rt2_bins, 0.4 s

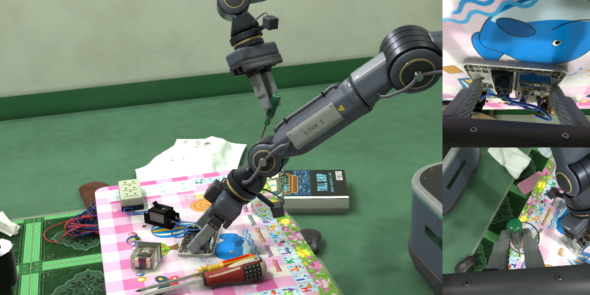R 571 -128 490, -21 45 -87, 85 52 7, 16. L 755 -17 272, 61 -23 -76, 36 93 0, 89. Camera 940 1245 971, -17 -91 -38, -98 21 -5

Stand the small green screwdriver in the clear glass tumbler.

0 123 141 125 147 129 102 230 128 128 128 128 128 128 49
